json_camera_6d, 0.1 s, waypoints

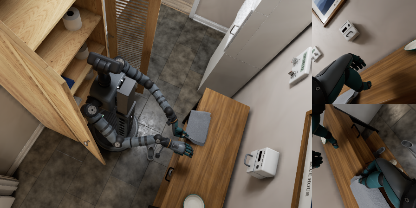R 213 228 1638, 88 47 4, -42 75 52, 0, tips 16 36 126, 18 53 126, 6 44 63, -10 41 57, -22 42 51. L 197 335 1520, 56 52 64, -76 1 65, 51, tips 15 -14 125, 21 -80 125, 4 -80 126, -13 -81 122, -27 -83 109. Camera 2402, 13 -37 -92
{"right": {"position": [0.213, 0.228, 1.638], "rotation": [-0.217, 0.474, -0.853, -0.417, 0.745, 0.521], "gripper": 0.000, "thumb": [0.016, 0.036, 0.126], "index": [0.018, 0.053, 0.126], "middle": [0.006, 0.044, 0.063], "ring": [-0.010, 0.041, 0.057], "little": [-0.022, 0.042, 0.051]}, "left": {"position": [0.197, 0.335, 1.520], "rotation": [-0.333, 0.853, -0.402, -0.756, 0.013, 0.654], "gripper": 0.051, "thumb": [0.015, -0.014, 0.125], "index": [0.021, -0.080, 0.125], "middle": [0.004, -0.080, 0.126], "ring": [-0.013, -0.081, 0.122], "little": [-0.027, -0.083, 0.109]}}

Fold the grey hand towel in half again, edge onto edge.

{"right": {"position": [0.225, 0.212, 1.615], "rotation": [-0.118, 0.346, -0.931, -0.420, 0.832, 0.363], "gripper": 0.000, "thumb": [0.017, 0.058, 0.118], "index": [0.019, 0.035, 0.119], "middle": [0.006, 0.045, 0.062], "ring": [-0.011, 0.042, 0.057], "little": [-0.021, 0.042, 0.051]}, "left": {"position": [0.197, 0.336, 1.520], "rotation": [-0.329, 0.848, -0.416, -0.764, 0.021, 0.645], "gripper": 0.052, "thumb": [0.015, -0.013, 0.125], "index": [0.021, -0.080, 0.125], "middle": [0.004, -0.080, 0.126], "ring": [-0.013, -0.081, 0.122], "little": [-0.027, -0.083, 0.109]}}
